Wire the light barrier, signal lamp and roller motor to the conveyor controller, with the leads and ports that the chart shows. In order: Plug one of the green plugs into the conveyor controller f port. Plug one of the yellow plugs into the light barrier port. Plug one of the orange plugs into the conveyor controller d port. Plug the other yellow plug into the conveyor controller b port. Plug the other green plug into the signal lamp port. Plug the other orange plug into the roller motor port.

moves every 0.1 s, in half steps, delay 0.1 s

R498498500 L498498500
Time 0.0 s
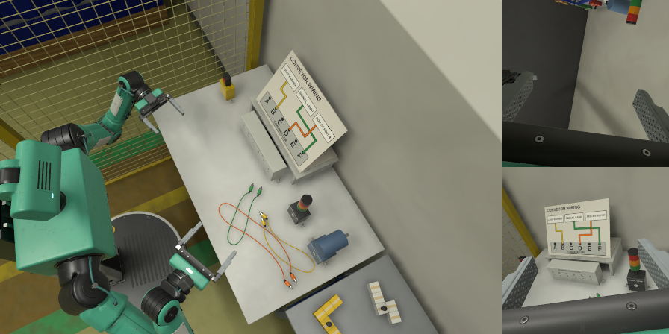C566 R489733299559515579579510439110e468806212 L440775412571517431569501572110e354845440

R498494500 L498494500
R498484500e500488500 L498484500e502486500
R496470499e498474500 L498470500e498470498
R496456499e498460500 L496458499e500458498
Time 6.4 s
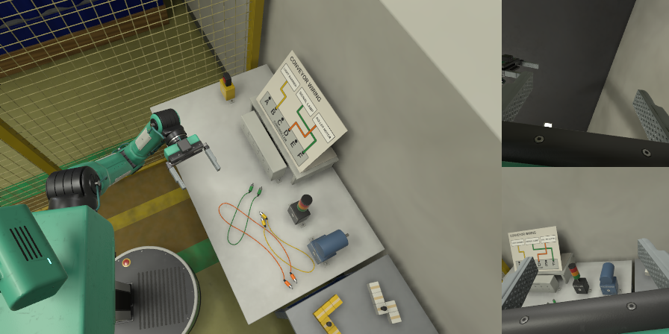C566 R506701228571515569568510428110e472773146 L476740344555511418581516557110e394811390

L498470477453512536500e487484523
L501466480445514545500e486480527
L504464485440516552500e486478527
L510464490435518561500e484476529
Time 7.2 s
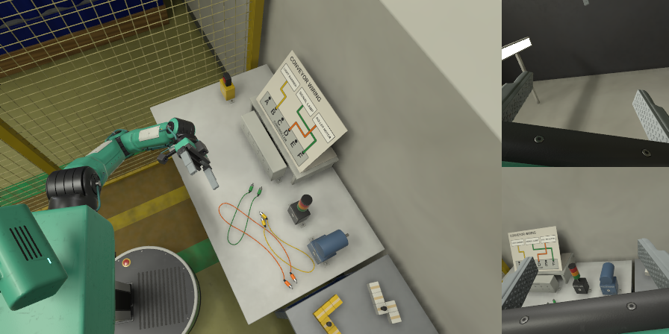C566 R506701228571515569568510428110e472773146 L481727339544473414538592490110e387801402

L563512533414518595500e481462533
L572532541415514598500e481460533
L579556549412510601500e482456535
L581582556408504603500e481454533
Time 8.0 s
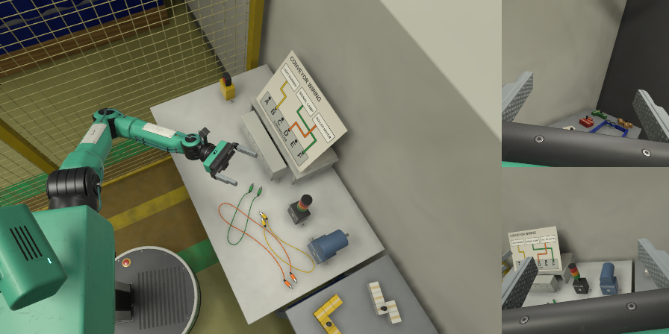C566 R506701228571515569568510428110e472773146 L511753359586476456451480415110e378784416

L508670569422466589500e490452525
L486672571427460583500e491452524
L464666569435456576500e492452522
L447656565445452571500e496454520
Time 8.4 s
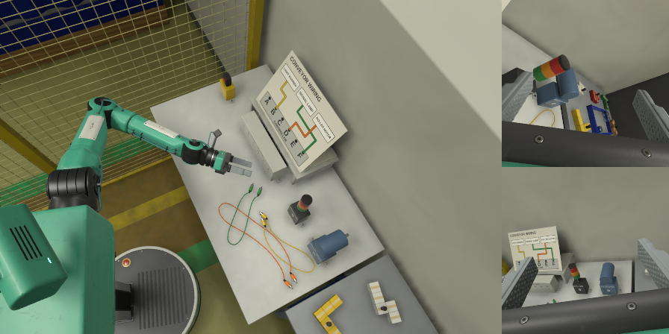C566 R506701228571515569568510428110e472773146 L514789374596519480504418443110e375774421

L435642561453450565500e499460517
L426626556462450557500e499464514
L422604548471452548500e501470511
L423588543476456542500e500474510
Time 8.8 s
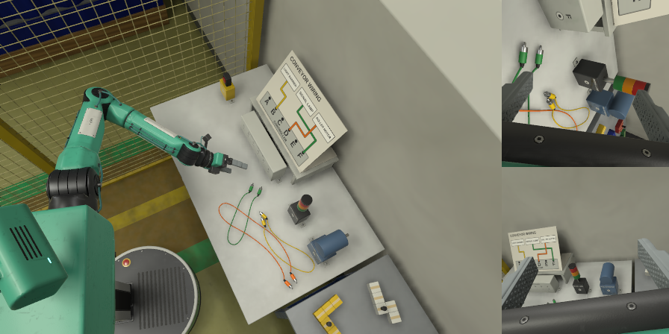C566 R506701228571515569568510428110e472773146 L501820387581558499558420486110e374765425

L430568536482464535500e499478507
L440552529487470528500e501484506
L455536520492476519500e502490504
L470522512496486512500
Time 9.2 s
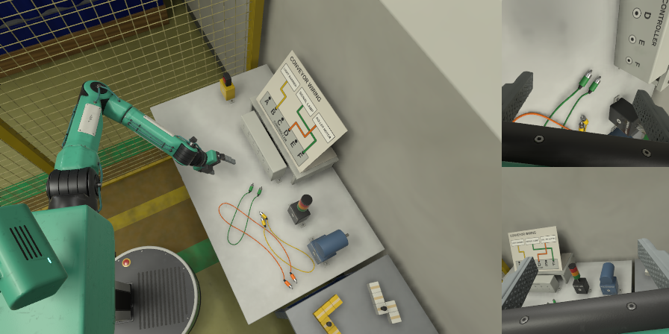C566 R506701228571515569568510428110e472773146 L486836396561578510577438517110e373759426

L485508506499494507500
L494500501500498503500
L497498497
hold
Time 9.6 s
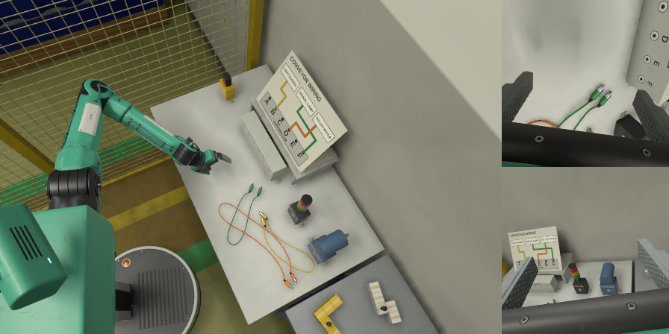C566 R506701228571515569568510428110e472773146 L482840397556582512579443523110e374758427

L498498499
hold
hold
L497496497
hold
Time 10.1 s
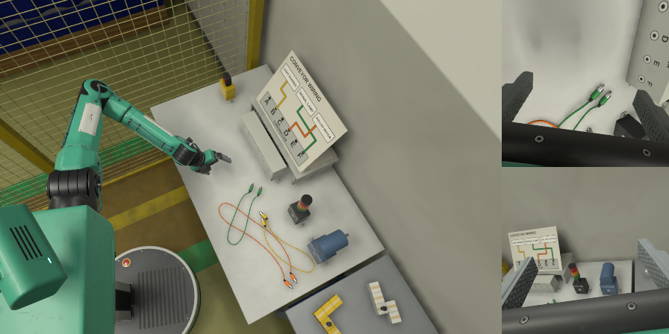C566 R506701228571515569568510428110e472773146 L482840397556582512579443523110e373758427

L498496499
hold
hold
L505500494505502504500
L513500487509506508500
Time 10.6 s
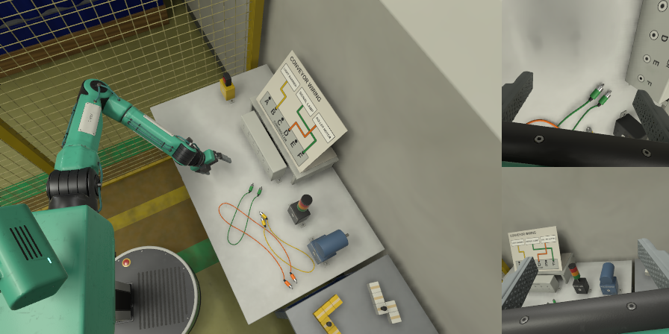C566 R506701228571515569568510428110e472773146 L482839397556582512579443523110e374758427

L521500481517508511500
L528500479521510515500
L533500472525514517500
L537500471526514519460
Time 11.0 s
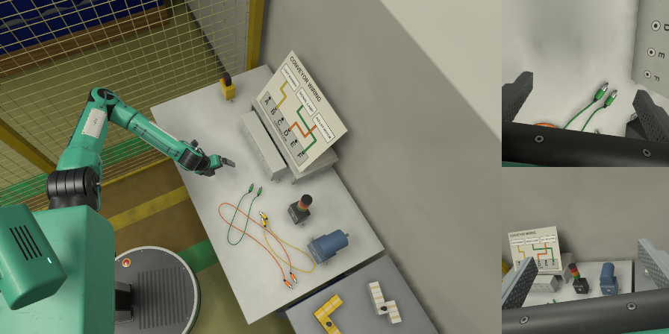C566 R506701228571515569568510428110e472773146 L487840394550585518584448513110e379769424

L542502467527514517460
L545504464526514519460
L545506464526514519460
L546506465526514519466
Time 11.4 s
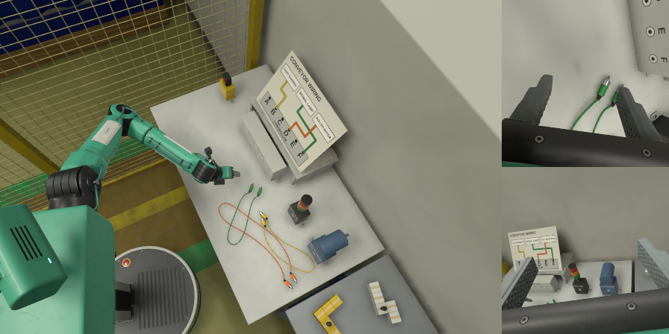C566 R506701228571515569568510428110e472773145 L496841387540586530591459494066e393783416

L546510465527514517500
L542512467527514517500e582528456
L538516472526514519500
L535518477526514519500
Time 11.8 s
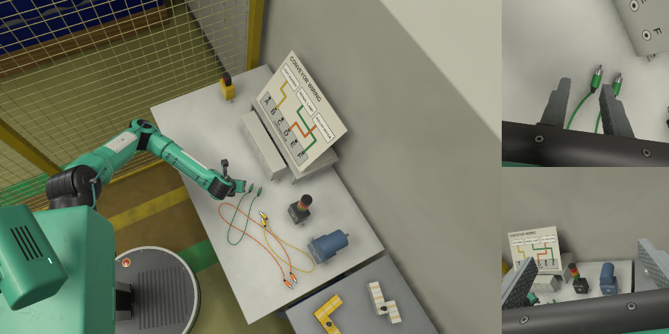C566 R506701228571515569568510428110e472773145 L506844379532584543594476477032e410792407

L528524482525512517500
L523526485523512516500
L515526491518510512500
L508522496512508507500
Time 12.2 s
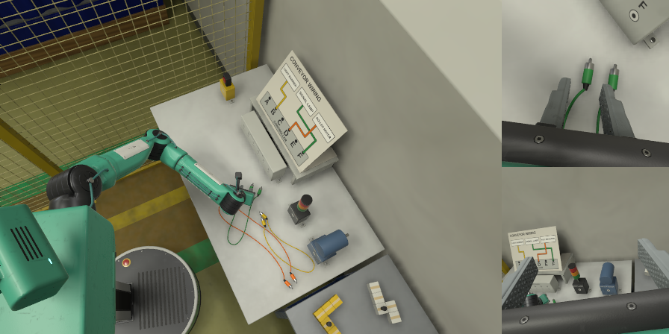C566 R506701228571515569568510428110e472773145 L513849375526579556593494465032e423795398

L503512500506504505500
hold
hold
hold
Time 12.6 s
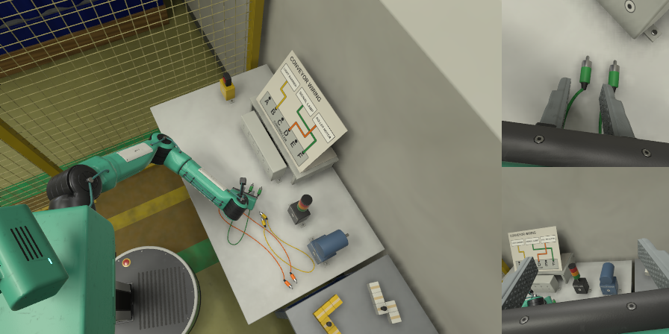C566 R506701228571515569568510428110e472773145 L514852375524577559592501461032e426797396

hold
hold
L496500502
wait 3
L502512507
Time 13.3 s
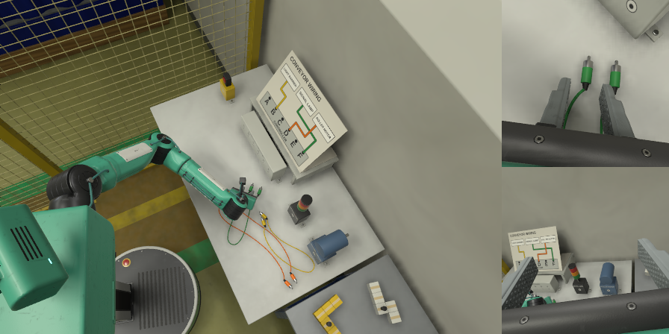C566 R506701228571515569568510428110e472773145 L514852375524577559592500462032e425797396

L507524513500498500500
L509534520500496500500
L511538524e508502491
L509534523501498498500e508500494
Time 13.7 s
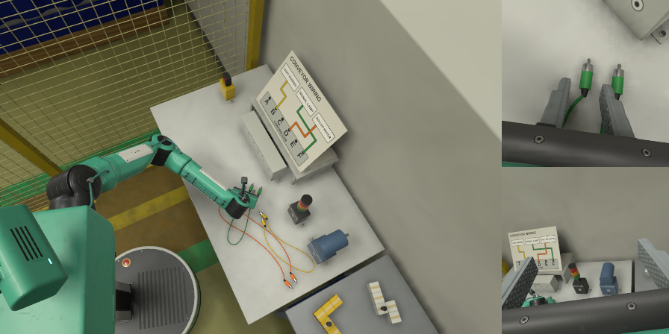C566 R506701228571515569568510428110e472773145 L515858378523577560593501463032e426798395

L508526519
L504518514498500499500
L501510508
hold
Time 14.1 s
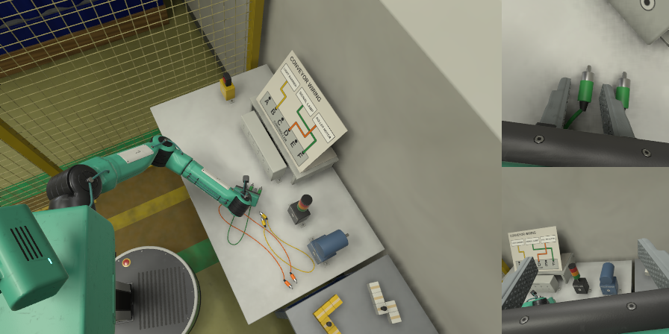C566 R506701228571515569568510428110e472773145 L517864382523577560593500464032e426798394

hold
L500498500500500500468
hold
hold
hold
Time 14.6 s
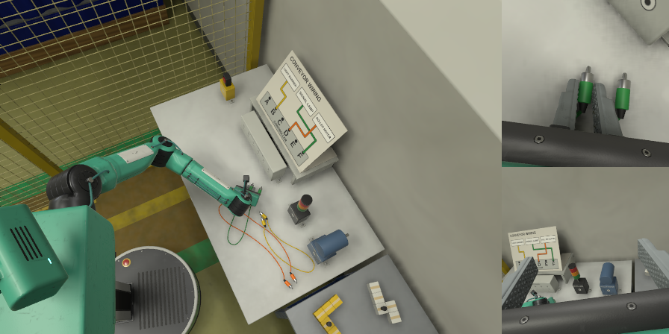C566 R506701228571515569568510428110e472773145 L517864382523577560593500464014e426798394

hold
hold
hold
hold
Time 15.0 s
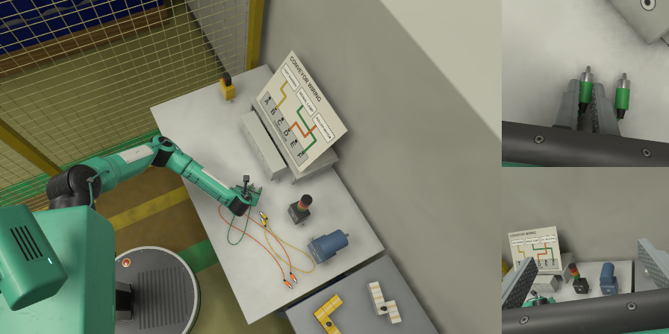C566 R506701228571515569568510428110e472773145 L517864382523577560593500464014e426798394

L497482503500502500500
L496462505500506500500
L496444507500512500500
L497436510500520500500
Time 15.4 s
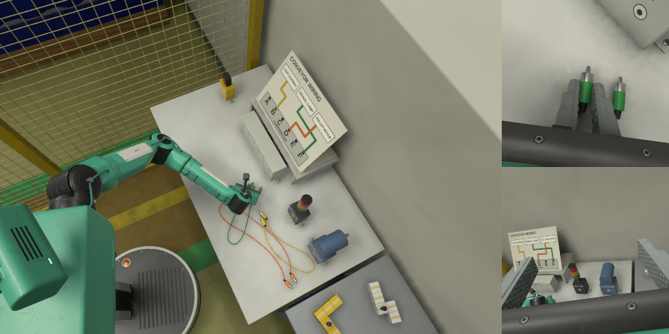C566 R506701228571515569568510428110e472773145 L517859383525577559592500461014e425797396

L497438516500530500500
L498448522500536500500e471454554
L499458527500538500500e470450553
L500466528500536500500
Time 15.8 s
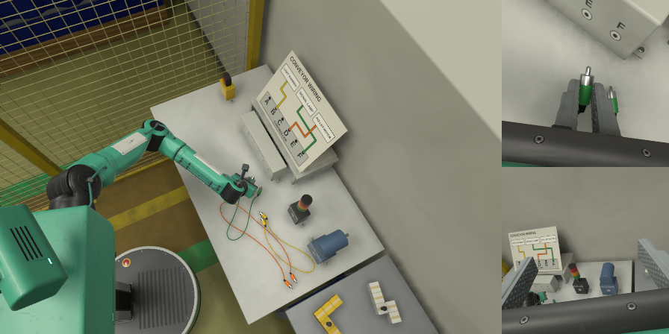C566 R506701228571515569568510428110e472773145 L517847387538577552581500441014e420789406

L503474528499536502500
L507480526497538500500
L510486526498538499500
L514490524500534500500
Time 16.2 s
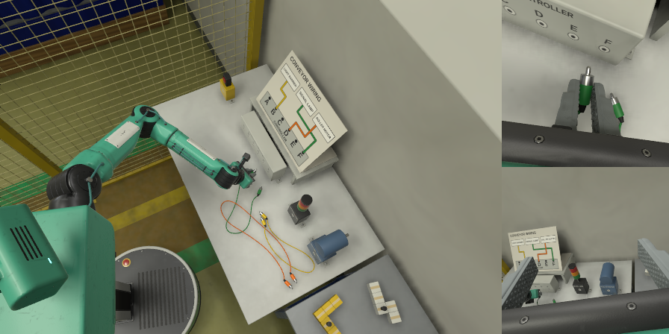C566 R506701228571515569568510428110e472773145 L519842393550577539561500421014e413779415

L516494521500528500500
L514498514500522500500
L506500508500512500500
hold
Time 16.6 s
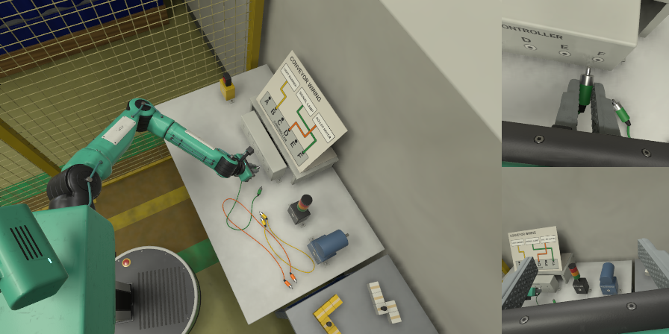C566 R506701228571515569568510428110e472773145 L522841397556577529545500411014e410774419

hold
hold
hold
L498498499
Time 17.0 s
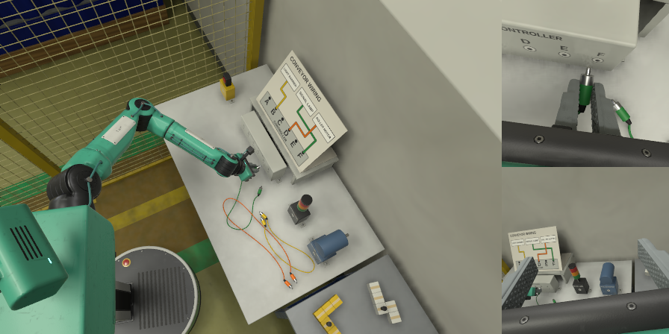C566 R506701228571515569568510428110e472773145 L522841397556578528545500411014e409773419

L500498497
hold
hold
hold
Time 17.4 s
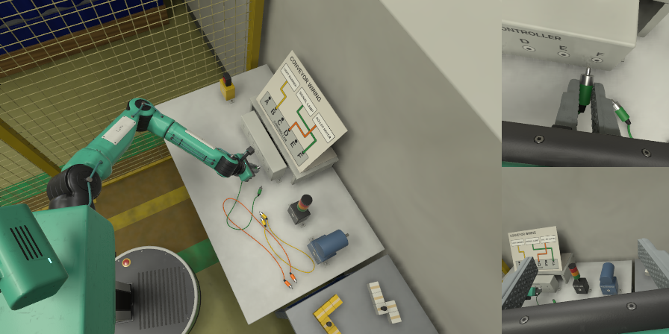C566 R506701228571515569568510428110e472773145 L522841397556578528545500411014e410774419

hold
hold
hold
L501506496496502507500
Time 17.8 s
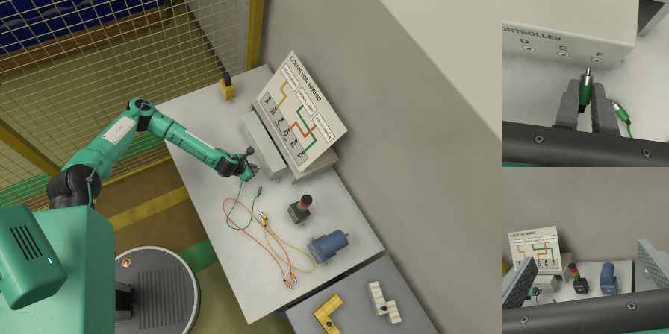C566 R506701228571515569568510428110e472773145 L522841397556578528545500411014e410774419

L504518493492502516500
L506528489487500525500
L507532488486500530500
L510532485485500531500e553504479
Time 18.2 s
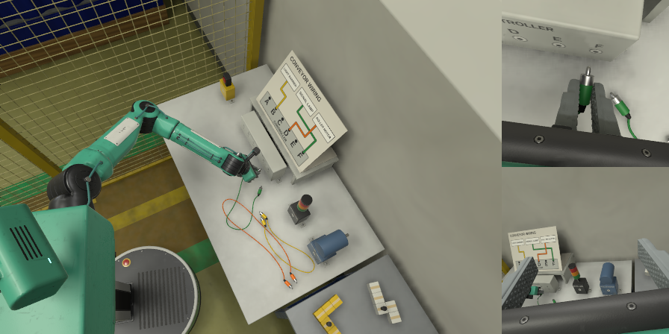C566 R506701228571515569568510428110e472773145 L524846395545586522544500410014e414774417

L507530485485502531500
L506526487487502528500
L504520488491500521500
L501510493494500511500
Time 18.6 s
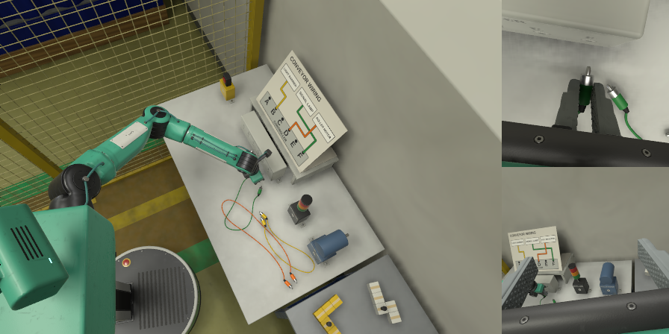C566 R506701228571515569568510428110e472773145 L526853392525596513544500410014e424776413

L498500499497500503500
hold
hold
L503498505
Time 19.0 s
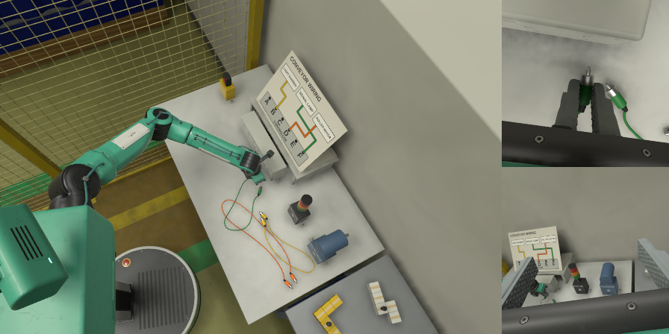C566 R506701228571515569568510428110e472773145 L526854392522597511544500410014e427776411

L508498512501500498500
L512498517
L515498517501500498500
L514496514501500498500
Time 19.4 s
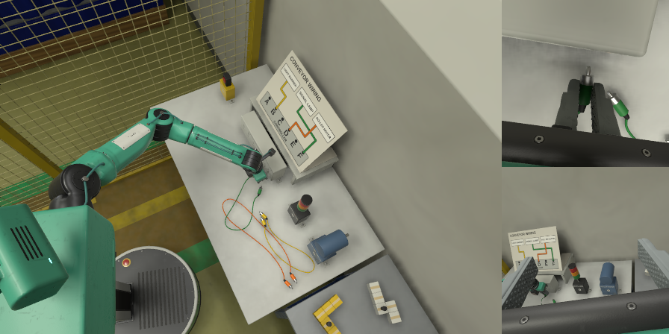C566 R506701228571515569568510428110e472773145 L528854394523597511544500410014e427776411

L512496510
L514498509
L515498507
L512498504
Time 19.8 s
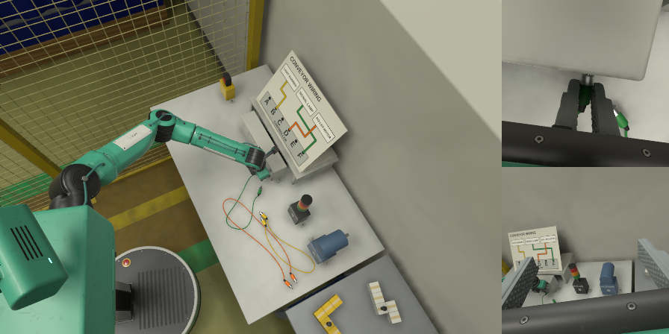C566 R506701228571515569568510428110e472773145 L531854396523597511544500410014e430776409

L512496504
hold
L509496505501500496500
hold
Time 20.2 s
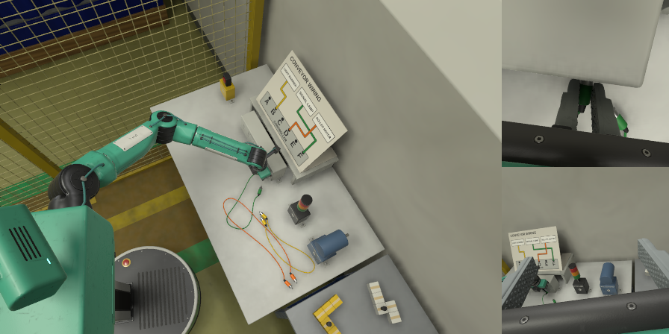C566 R506701228571515569568510428110e472773146 L532854397522597511544500410014e431777408

hold
hold
L509498505
L510500503
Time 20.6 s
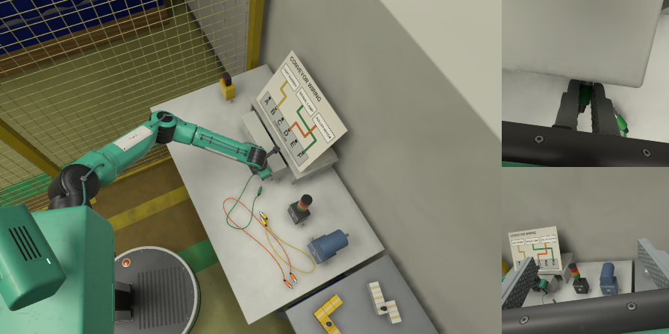C566 R506701228571515569568510428110e472773146 L532854397522597511544500410014e431777408

hold
hold
hold
hold
